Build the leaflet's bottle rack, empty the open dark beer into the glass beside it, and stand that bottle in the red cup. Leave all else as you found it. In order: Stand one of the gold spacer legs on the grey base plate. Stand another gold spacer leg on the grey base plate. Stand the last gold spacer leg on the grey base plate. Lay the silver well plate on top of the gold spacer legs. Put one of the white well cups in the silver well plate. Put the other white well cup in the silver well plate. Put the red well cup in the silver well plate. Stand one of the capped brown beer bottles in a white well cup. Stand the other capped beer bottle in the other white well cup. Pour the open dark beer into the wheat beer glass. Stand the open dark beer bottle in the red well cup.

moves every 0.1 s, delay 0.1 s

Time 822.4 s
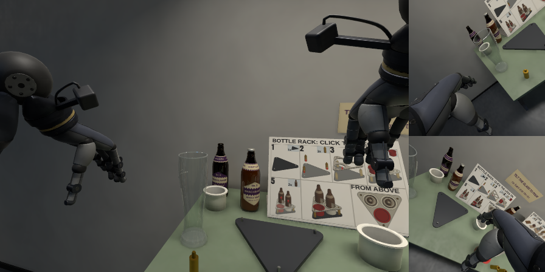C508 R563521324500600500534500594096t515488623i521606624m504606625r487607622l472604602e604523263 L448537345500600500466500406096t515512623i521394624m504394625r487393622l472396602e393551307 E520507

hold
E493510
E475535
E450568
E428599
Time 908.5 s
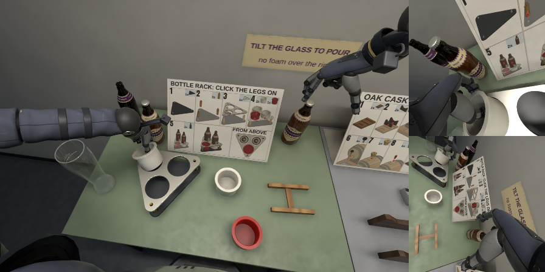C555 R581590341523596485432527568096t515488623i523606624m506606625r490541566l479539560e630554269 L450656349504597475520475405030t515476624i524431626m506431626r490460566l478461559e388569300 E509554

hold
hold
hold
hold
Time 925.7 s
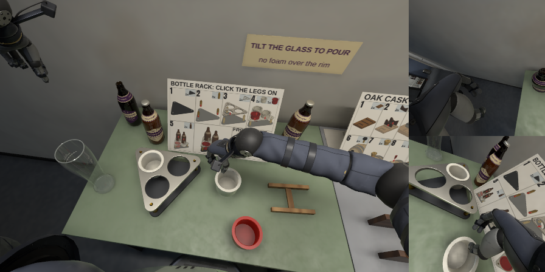C555 R514657330507599485435516574030t515524624i523569625m506569625r490540566l479539560e599592286 L384591371500599488566491425031t515476624i524431625m507430626r490460566l478461559e373548282 E509554

R502505500
R503510500
R503516500
R503519501501501500500
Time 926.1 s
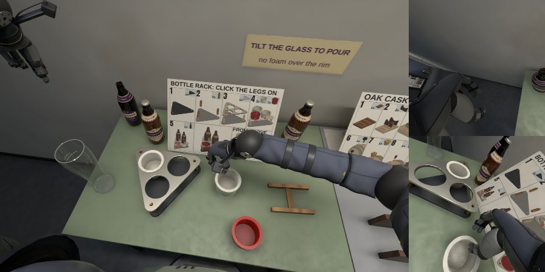C555 R514660330507599485435516574030t515524624i523569625m506569625r490540566l479539560e599593285 L384591371500599488566491425031t515476624i524431625m507430626r490460566l478461559e373548282 E509554

R503517500
R503513499500500500500
R502507499
hold
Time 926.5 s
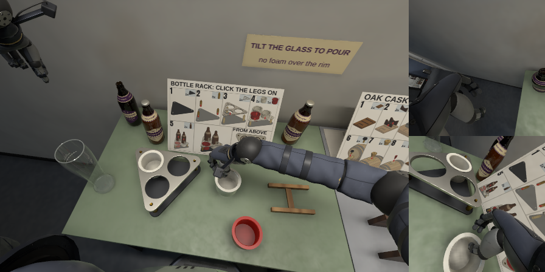C555 R516666330507599485435516575030t515524624i523569625m506569625r490540566l479539560e598596283 L384591371500599488566491425031t515476624i524431625m507430626r490460566l478461559e373548282 E509554

hold
R500500500
Rt500505500i500497500m500496500
Rt500506500i500496500m500495500
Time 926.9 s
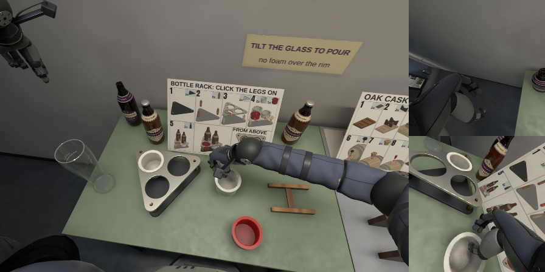C555 R516667330507599485435516575030t515524624i523569625m506569625r490540566l479539560e598596283 L384591371500599488566491425031t515476624i524431625m507430626r490460566l478461559e373548282 E509554

Ri500496500m500495500
Rt500505500i500496500m500495500
Rt500504500i500496500m500495500
Rt500504500i500496500m500495500
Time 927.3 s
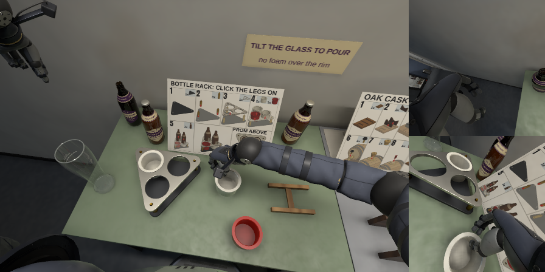C555 R516667330506599485435516575017t515531624i523564625m506562625r490540566l479539560e598596283 L384591371500599488566491425031t515476624i524431625m507430626r490460566l478461559e373548282 E509554

Rt500504500i500496500m500495500
Rt500504500i500496500m500495500
Rt500505500i500495500m500495500
Rt500503500i500495500m500494500
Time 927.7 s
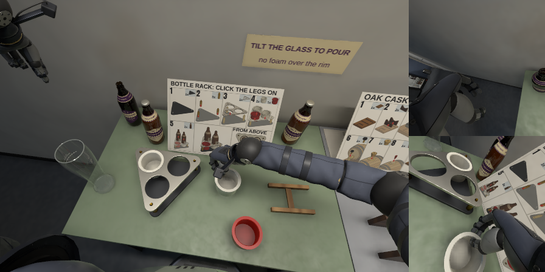C555 R516667330506599485435516575007t515536625i523559625m506556626r490540566l479539560e598596283 L384591371500599488566491425031t515476624i524431625m507430626r490460566l478461559e373548282 E509554

Rt500500499i500495500m500499499
Rt500507498i500498499m500496498
Rt502519493i499494497m499492495r500500498l500500498
Rt503530488i497489495m499487493r500500497
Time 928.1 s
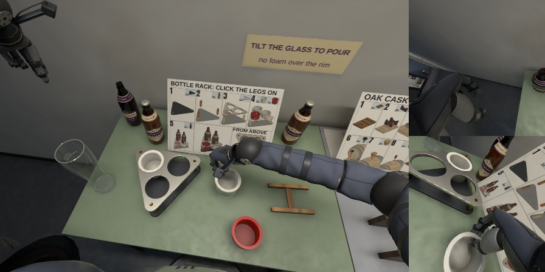C555 R516667330507599485435516574003t515537624i524555625m506555626r490540566l479539560e598596283 L384591371500599488566491425031t515476624i524431625m507430626r490460566l478461559e373548282 E509554

Rt504530486i497486494m499485492r500500497l501500497
R500498500t503527487i497485493m499485492r500500497
R500490500r500500497l501500498
R499480500i497486494r500500497l500500498
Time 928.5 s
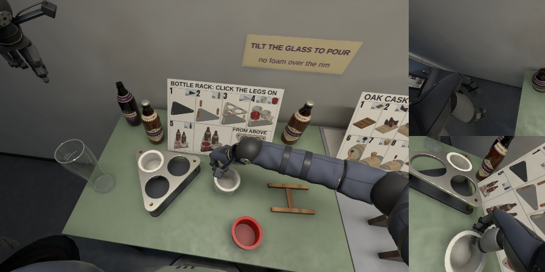C555 R516666330507599485435516574000t515541624i524555625m507554625r490540562l479539556e598596283 L384591371500599488566491425031t515476624i524431625m507430626r490460566l478461559e373548282 E509554

R494467501500502500500r500500497l500500498
R488456504500503500500e497484514
R480454507500504500500i497488495m497484491r500501497l500501498e489483519
R472459510500504500500e479487522
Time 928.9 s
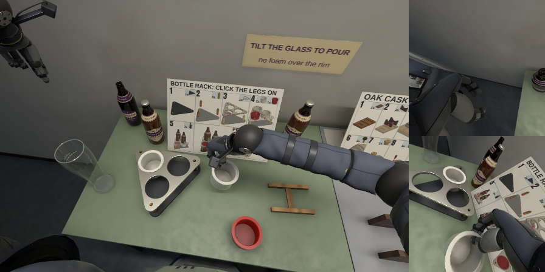C555 R512651332506599485438515577000t516541624i524554624m508554626r490540559l479540554e598592286 L384591371500599488566491425031t515476624i524431625m507430626r490460566l478461559e372548282 E509554

R461471512500504500500e466493523
R453484515500505500500r499501499l500501498e455497523
R448492516500505500500e449498520
R447495515500504500500
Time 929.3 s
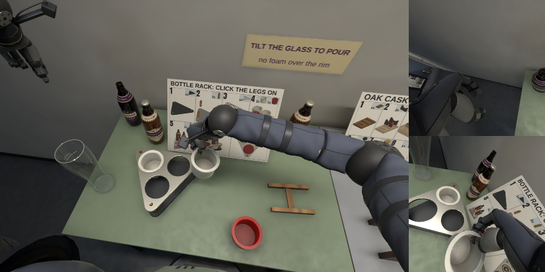C555 R494640337505599485443515581000t516541624i524554625m507554626r490541557l479541552e585588296 L384591371500599488566491425031t515476624i524431625m507430626r490460566l478461559e372548282 E509554

R450498513500504500500r500501499
R455501511501504500500e453493510 L500500499
R471509507501503500500e470491507
R488515504e486497502
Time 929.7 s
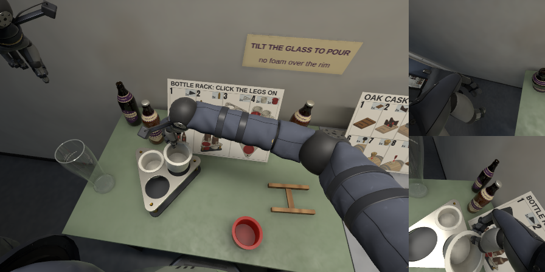C555 R473640343504599484448515584000t516541624i524554625m507554626r490542556l478541551e562586302 L384591371500599488566491425031t515476624i524431625m507430626r490460566l478461559e373548282 E509554

R498512502
R501504500
hold
hold
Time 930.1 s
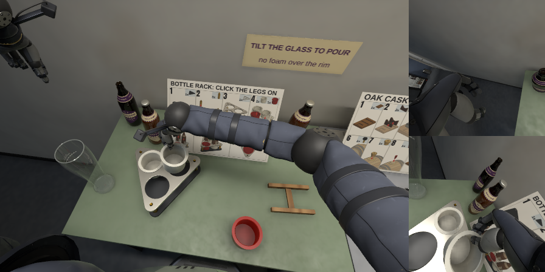C555 R471644343504599485448515584000t516541624i524554625m507554626r490542556l478541551e558586302 L384591371500599488566491425031t515476624i524431625m507430626r490460566l478461559e372548281 E509554

R500501500500500498500
R500503500500500496500
R501503500501500493500
R501504500501500491500
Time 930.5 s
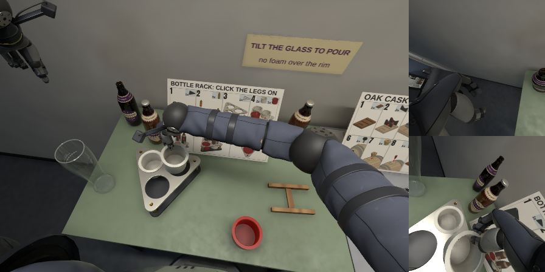C555 R472645343508599485449517584000t516541624i524554625m507554626r490542556l478541551e557585302 L384591371500599488566491425031t515476624i524431625m507430626r490460566l478461559e373548281 E509554

R500503500500500493500
R500502499500500495500
R500501499500500497500t503526487m498483490r500501499
hold
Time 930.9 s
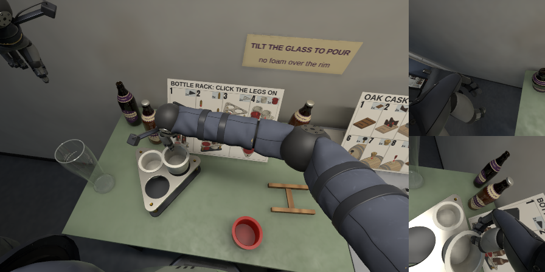C555 R472646343518597486451522584000t516541624i524554625m507554626r490542556l478541551e552584303 L384591371500599488566491425031t515476624i524431625m507430626r490460566l478461559e373548281 E509554

hold
Ri497487494m501485491
hold
R502501500498500501500
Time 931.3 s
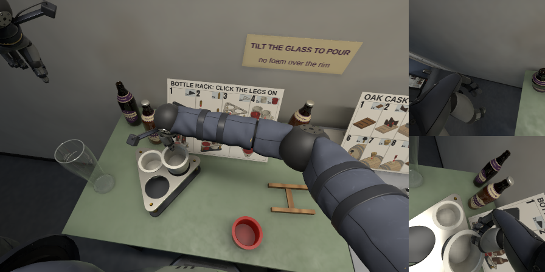C555 R472646343518597485451522584000t516541623i524555625m503553625r490543556l478541551e552584303 L384591371500599488566491425031t515476624i524431625m507430626r490460566l478461559e372548281 E509554

R503503501496500502500
R504507501496500502500
R503513500
R501521500499500501500i496486494
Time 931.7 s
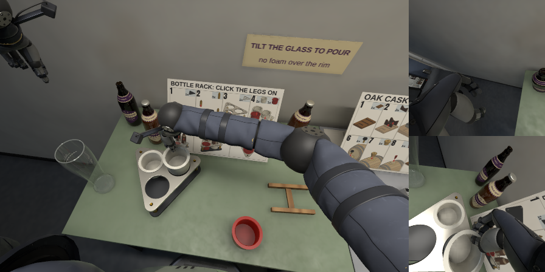C555 R473649343516597481451525583000t516541623i525555625m503552625r490543556l478541551e552585302 L384591371500599488566491425031t515476624i524431625m507430626r490460566l478461559e373548281 E509554

R499527499
R500525500
R500520501
R501511501
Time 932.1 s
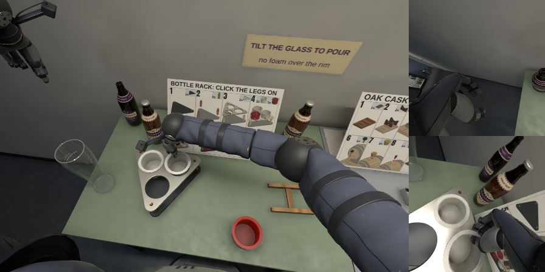C555 R474659343516597480450525583000t516541623i524555625m503552625r490543556l478541551e551590300 L384591371500599488566491425031t515476624i524431625m507430626r490460566l478461559e373548281 E509554

hold
hold
R501503500
Rt501520491i497490495m502489494
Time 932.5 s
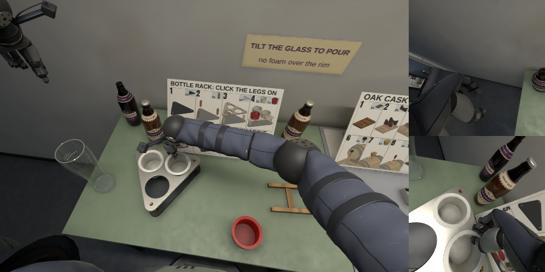C555 R473660344515597481450524583000t516540623i524554624m503551624r490543556l478541551e550591299 L384591371500599488566491425031t515476624i524431625m507430626r490460566l478461559e372548282 E509554

Rt500507498i499497499m501497499
Rt500499500i500501500m499500500
Rt500498500i501503501m497501500
Rt500498499i501505500m498503499
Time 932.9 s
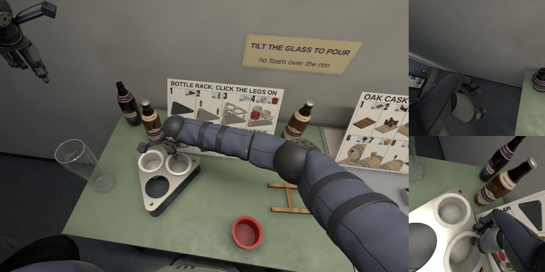C555 R473661344515597481450524583000t515537624i524553624m504553625r490543556l478541551e550591299 L384591371500599488566491425031t515476624i524431625m507430626r490460566l478461559e373548282 E509554

Rt500498499i501506500m499505499
Rt500489500i501514501m500516500r500498504l500500503
Rt500487500i501519502m502516501r500499503l500499503
Rt500491501i500521503m503517502r500498506l501498506
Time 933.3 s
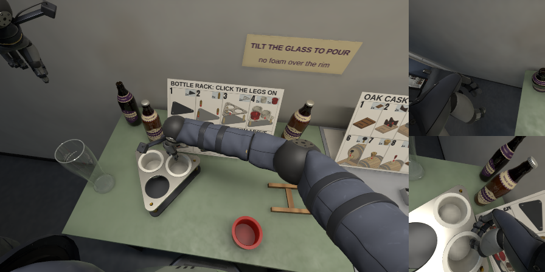C555 R473661344515597481450524583015t515530624i524558623m503561623r490542558l478541552e550591299 L384591371500599488566491425031t515476624i524431625m507430626r490460566l478461559e372548282 E509554

Ri500519503m502513502r500499504l500499503
Ri500517502m503510501l500500503
Ri500516502m503507502r500500502l500500502
Ri500515502m503505502r500500502
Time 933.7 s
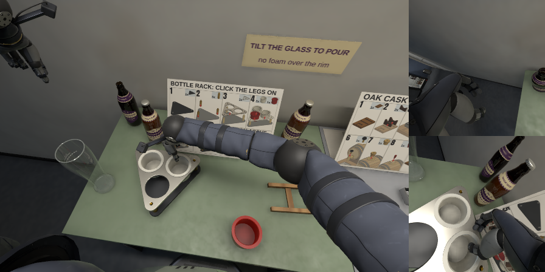C555 R473660344515597481450524583032t515524625i523569624m506573624r490540562l478540557e550591300 L384591371500599488566491425031t515476624i524431625m507430626r490460566l478461559e372548282 E509554

Ri501514502r500500502l500500502
R502505501i501514503m501503502r500500502
R502501501i502514503m501502502r500500502l501500501
R501496501m500501502e501494503
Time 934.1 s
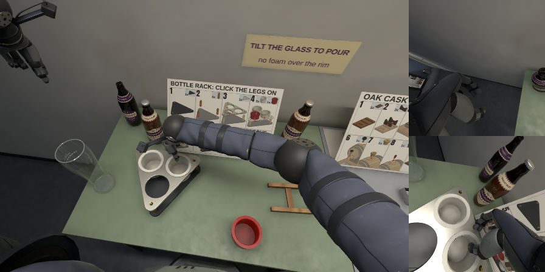C555 R473659344515597481450524583034t515524625i523571625m508574625r490540565l478540559e550591300 L384591371500599488566491425031t515476624i524431625m507430626r490460566l478461559e372548282 E509554

R501492501m499497500
R500490501i501504500m498495499
R500492500i500490499
R500496498i499487499
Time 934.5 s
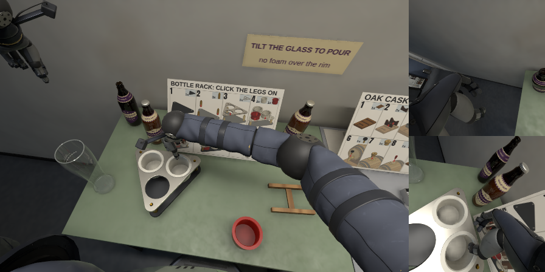C555 R474656344515597481450525583038t515524625i525583627m507571626r490540566l479540559e551588300 L384592371500599488566491425031t515476624i524431625m507430626r490460566l478461559e373548281 E509554

Ri499489499
hold
R501499501 L501501500
R504496501 L508503497500501500500
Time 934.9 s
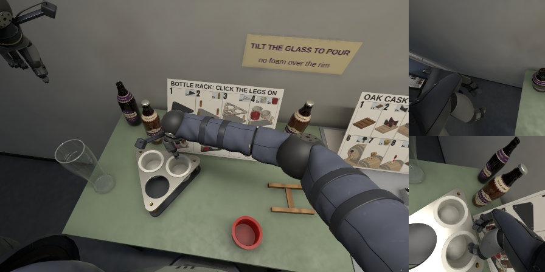C555 R473656344515597480450525583031t515524625i524570626m507570625r490540566l479540559e551588301 L384591371500599488566491425031t515476624i524431625m507430626r490460566l478461559e373548282 E509554

R511494501501501500500 L516506492500502499500
R526501505501504502500 L528510484500504499500
R541508508501506503500 L538514478499505499500
R550503507502510505500 L544516476499505499500
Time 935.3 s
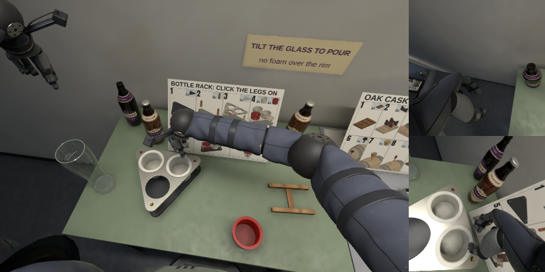C555 R482655345513597481453523585031t515524625i524570626m507570625r490540566l479540559e558588301 L393595366501599488563490423031t515476624i524431625m507430626r490460566l478461559e372549280 E509554

R553493505503512506500e555500492 L546517476500506499500e499500498
R553488503503513507500e555497489 L546516475500506498500
R552487502503514507500e553498484 L545515475499506498500
R553486501503514507500e551498479 L544517475499506498500
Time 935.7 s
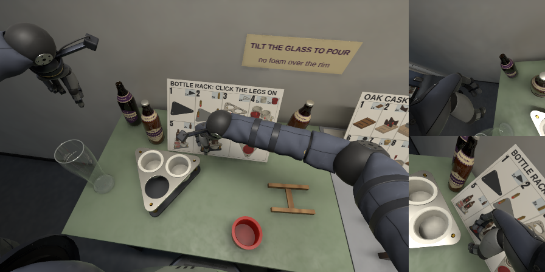C555 R503652347500599484468515594031t515524625i524570626m507570625r490540566l479540559e580589297 L413602355502599488555489418031t515476624i524431625m507430626r490460566l478461559e371550279 E509554

R556484502503514506500e550495476 L544518477500506498500
R557484501503514506500e548494473 L544519477499506499500
R556485499503514507500e545493470 L545519477499506499500
R555485499503514507500 L545518476500506498500
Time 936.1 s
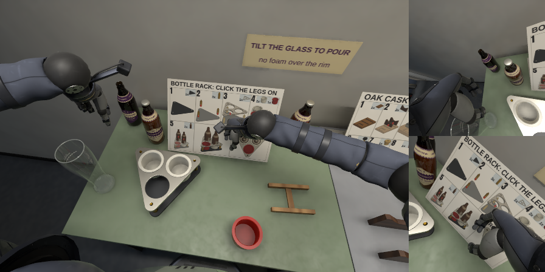C555 R528645348488599491488508599031t515524625i524570626m507570625r490540566l479540559e602587286 L432610345502599487547488413031t515476624i524431625m507430626r490460566l478461559e374551284 E509554

R553485501503513506500 L544517476500506498500
R551487501503513506500 L544517476499506499500
R550488502503514507500 L546516476499506499500e526511532
R551488502503514507500 L547516475500506499500e530512533
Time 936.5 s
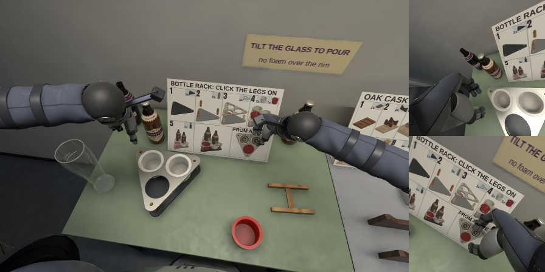C555 R550639349476597500508502600031t515524625i524570626m507570625r490540566l479540559e619584272 L452618334503599487539487409031t515476624i524431625m507430626r490460566l478461559e381556295 E509554

R553487501503514507500 L547515474500506498500e533515531
R553488500503514507500 L546517474499506498500e537519529
R553488500503514506500 L543519473499506499500e541521527
R554488501504514506500 L543519473500506499500e544524524
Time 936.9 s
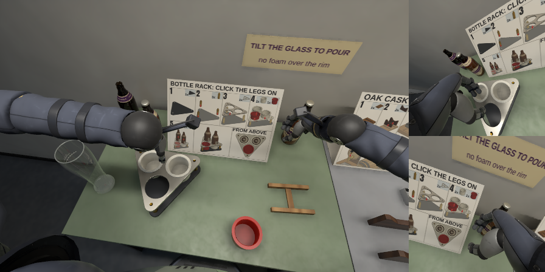C555 R573633350467594510529500596031t515524625i524570626m507570625r490540566l479540559e629578258 L472625323504599486530485406031t515476624i524431625m507430626r490460566l478461559e396563309 E509554

R554488502504514507500 L545517473500506498500e548524521
R552491508503514507500 L545517475500506498500e549523517
R547494517503514507500 L544518478500506499500e549523512
R536502530504513507500 L542518478499506499500e548522507
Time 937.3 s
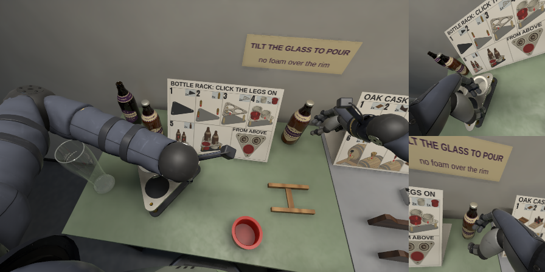C555 R596629353461589523549499587031t515524625i524570626m507570625r490540566l479540559e635572248 L492633311504599486521485403031t515476624i524431625m507430626r490460566l478461559e417573319 E509554

R524508538503512505500 L541517477499506498500e546521503
R512509533502509503500 L542516478500505498500e548520500
R506507523501505502500 L544515477500506498500e549518497
R502504511501502501500 L546515476500506498500e549517493
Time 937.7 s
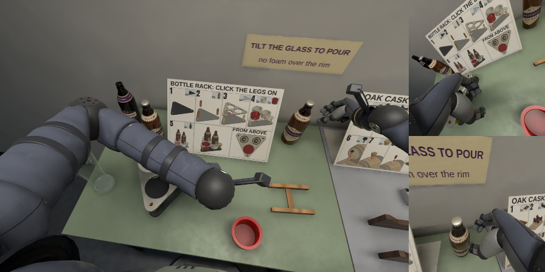C555 R606631367459585532562500579031t515524625i524570626m507570625r490540566l479540559e632576253 L511641301505599485513484402031t515476624i524431625m507430626r490460566l478461559e438582320 E509554

L546517475500506499500e547517490
L542522476500505499500e542516487
L536525480500505498500
R499500501 L520524489
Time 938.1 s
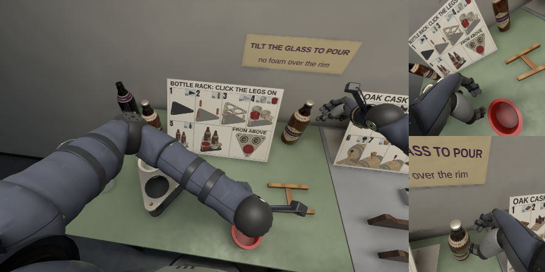C555 R606632369459585533563500578031t515524625i524569626m507570625r490540566l479540559e630577256 L530649291505599484504484401031t515476624i524431625m507430626r490460566l478461559e459590316 E509554

L506520496
L499512500
hold
hold
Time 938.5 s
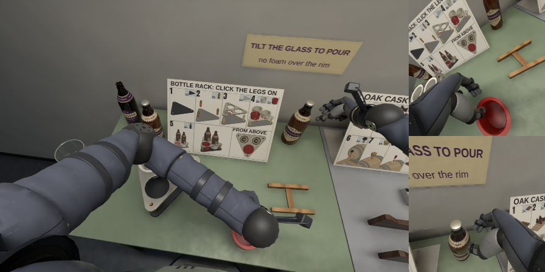C555 R606632369459585533563500578031t515524625i524569626m507570625r490540566l479540559e630577256 L534657289505599484502484401031t515476624i524431625m507430626r490460566l478461559e464594312 E509554

hold
L500500500
hold
L499503500
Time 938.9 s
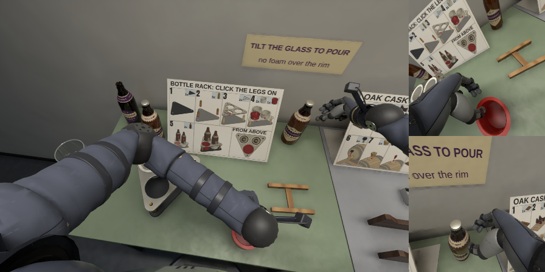C555 R606632369459585533563500578031t515524625i524569626m507570625r490540566l479540559e630577256 L534656289506599484502484401031t515476624i524431625m507430626r490460566l478461559e463594313 E509554

L499508501
L500514501
L500520500e501505497
L500520500
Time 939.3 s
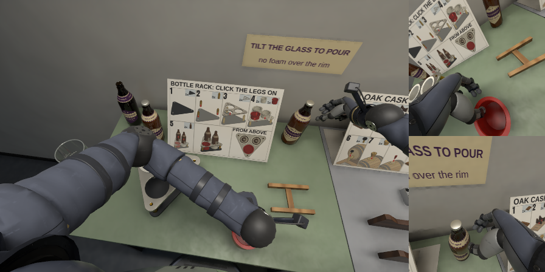C555 R606632369459585533563500578031t515524625i524569626m507570625r490540566l479540559e630577256 L534661289505599484502484401031t515476624i524431625m507430626r490460566l478461559e463596312 E509554

L500516501
L500511501
hold
hold
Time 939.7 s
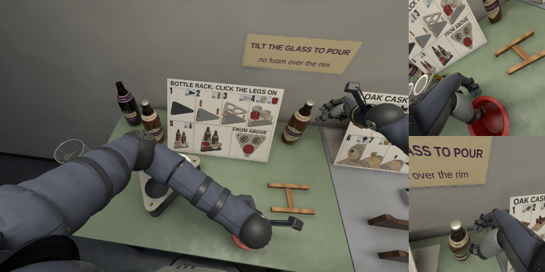C555 R606632369459585533563500578031t515524625i524569626m507570625r490540566l479540559e630577256 L534667289505599484502484401031t515476624i524431625m507430626r490460566l478461559e463598310 E509554

hold
Lt500496500i500505500m500506500
hold
Lt500496500i500505500m500506500
